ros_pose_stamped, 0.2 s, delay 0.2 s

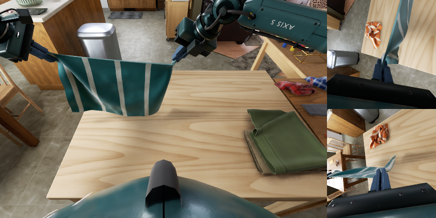R 576 -43 1154, 37 47 -80, 10 -88 -47, 3. L 574 369 1154, 48 -26 -84, -87 0 -50, 3. Base. Head 0 48. Camera 108 0 1420, 67 0 -74, 0 -100 0
right_pose: {position: {x: 0.5762, y: -0.0432, z: 1.1540}, orientation: {x: -0.948, y: -0.002, z: -0.197, w: 0.250}}
right_gripper: {position: 0.0027}
left_pose: {position: {x: 0.5738, y: 0.3694, z: 1.1544}, orientation: {x: -0.653, y: 0.701, z: -0.272, w: 0.092}}
left_gripper: {position: 0.0029}
base: {forward: 0.0000, left: 0.0000, turn_left: 0.000}
head: {pan: 0.001, tilt: 0.837}

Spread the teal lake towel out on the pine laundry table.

right_pose: {position: {x: 0.5750, y: -0.0437, z: 1.1498}, orientation: {x: -0.947, y: 0.053, z: -0.176, w: 0.262}}
right_gripper: {position: 0.0000}
left_pose: {position: {x: 0.5723, y: 0.3697, z: 1.1497}, orientation: {x: -0.652, y: 0.701, z: -0.272, w: 0.093}}
left_gripper: {position: 0.0001}
head: {pan: 0.002, tilt: 0.837}
